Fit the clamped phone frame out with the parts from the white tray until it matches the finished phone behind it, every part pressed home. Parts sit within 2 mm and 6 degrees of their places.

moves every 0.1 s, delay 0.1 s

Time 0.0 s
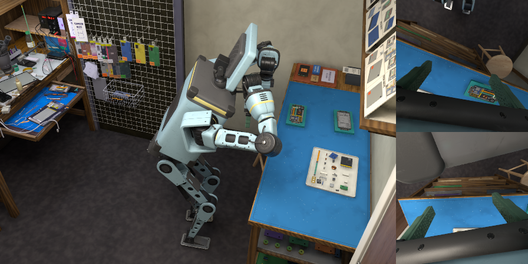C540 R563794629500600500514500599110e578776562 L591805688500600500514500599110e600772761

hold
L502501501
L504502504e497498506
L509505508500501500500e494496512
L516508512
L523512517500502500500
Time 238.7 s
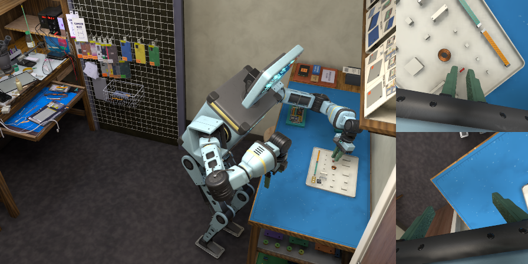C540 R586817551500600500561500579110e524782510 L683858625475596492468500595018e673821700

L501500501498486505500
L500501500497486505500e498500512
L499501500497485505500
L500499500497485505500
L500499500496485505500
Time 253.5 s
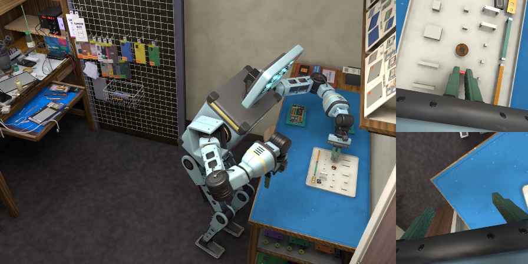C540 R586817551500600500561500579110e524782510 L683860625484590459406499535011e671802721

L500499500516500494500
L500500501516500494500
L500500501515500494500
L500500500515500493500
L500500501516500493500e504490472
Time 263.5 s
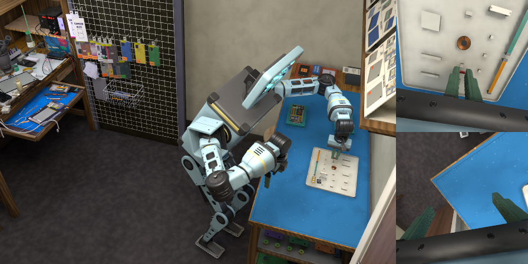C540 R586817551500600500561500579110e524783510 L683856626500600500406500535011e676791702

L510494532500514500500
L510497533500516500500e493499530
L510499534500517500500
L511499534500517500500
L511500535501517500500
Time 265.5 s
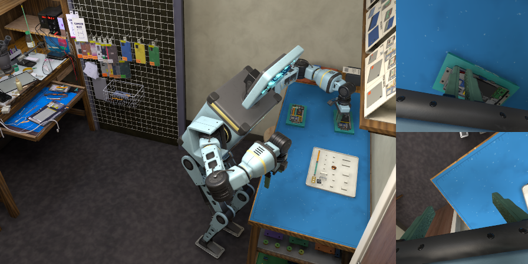C540 R586817551500600500561500579110e524783510 L706851699500600500502500600011e651796752

L512500533501513500500
L511504532501509500500
L509508526
L507509519
L504507511
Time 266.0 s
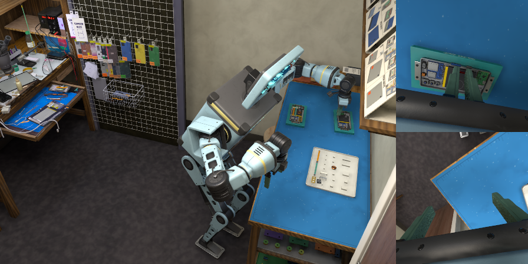C540 R586817551500600500561500579110e524783510 L712852716500600500522500597011e647797756

L502506506
L501506503
L501507501
L500506499
L500504499
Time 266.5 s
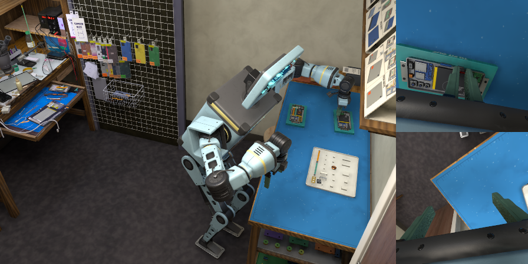C540 R586817551500600500561500579110e524783510 L713856719500600501522499598011e646797757

hold
hold
hold
L499500499
L498501498499501500500
hold
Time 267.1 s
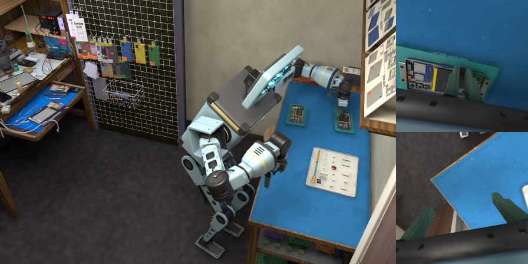C540 R586817551500600500561500579110e524783510 L713857719500600501522499597011e646797757

L500502500
hold
L500501500
hold
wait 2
L500501500
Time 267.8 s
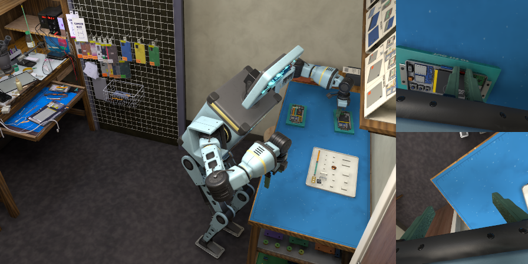C540 R586817551500600500561500579110e524783510 L713857719500600500523500597011e646797757

L500502500
L500502500
L500502500
hold
hold
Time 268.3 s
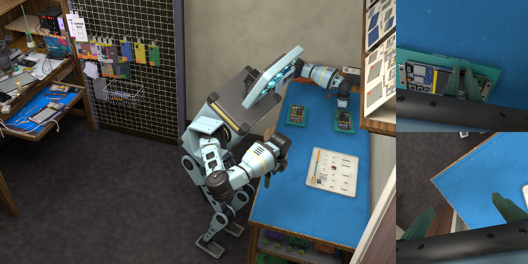C540 R586817551500600500561500579110e524783510 L713858719500600500523500597011e646798757

hold
hold
L499500500
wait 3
L500501501
hold
L500502500
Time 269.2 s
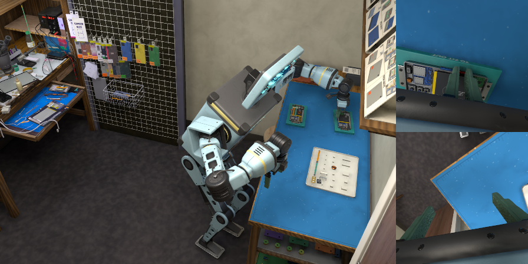C540 R586817551500600500561500579110e524783510 L712858719500600500523500597011e646798757

hold
hold
L501502500
L501502499
L502502499
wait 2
L502501499
hold
L501500500
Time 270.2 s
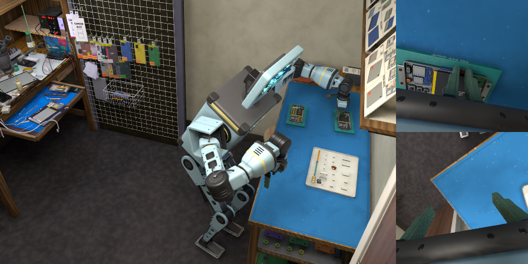C540 R586817551500600500561500579110e524783510 L713858719500600500523500597011e646798757

hold
hold
hold
L500500500500500500504
hold
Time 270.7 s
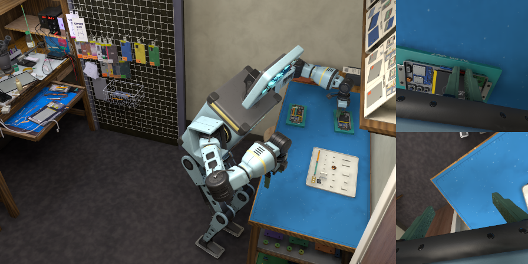C540 R586817551500600500561500579110e524783510 L713858719500600500523500597011e646797757

hold
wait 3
L500499500
L500497500
L500497499500500500495
L500498499
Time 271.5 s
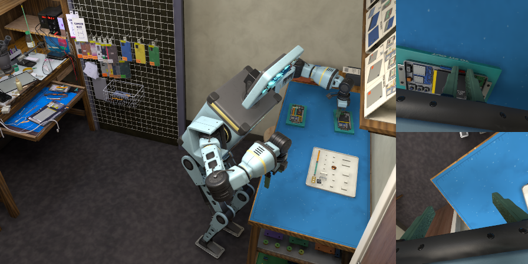C540 R586817551500600500561500579110e524783510 L713858719500600500523500597015e646797757

hold
hold
L501500500500500500490
hold
L500500500
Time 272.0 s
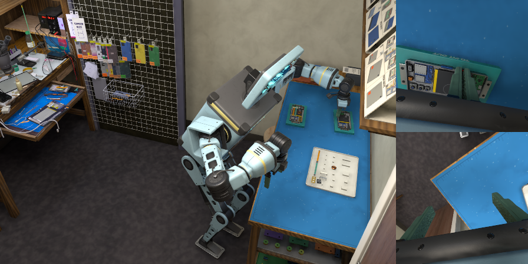C540 R586817551500600500561500579110e524783510 L713857718500600500523500597000e646797757

L500501500
L500503501
hold
L500502500
hold
